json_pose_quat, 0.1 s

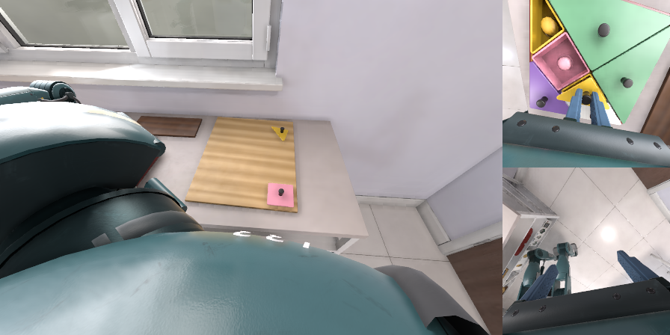R 287 -385 310, 0 0 -100, 0 -100 0, 110. L 102 683 93, 0 1 -100, 88 47 0, 16. Base. Head 40 50. Camera 88 50 525, 49 41 -77, 64 -77 0
{"right": {"position": [0.287, -0.385, 0.310], "rotation": [0.000, -1.000, 0.000, 0.000], "gripper": 0.110}, "left": {"position": [0.102, 0.683, 0.093], "rotation": [0.004, -0.514, -0.858, -0.002], "gripper": 0.016}, "base": [0.000, 0.000, 0.000], "head": [0.697, 0.872]}

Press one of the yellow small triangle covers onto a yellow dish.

{"left": {"position": [0.102, 0.683, 0.083], "gripper": 0.000}}
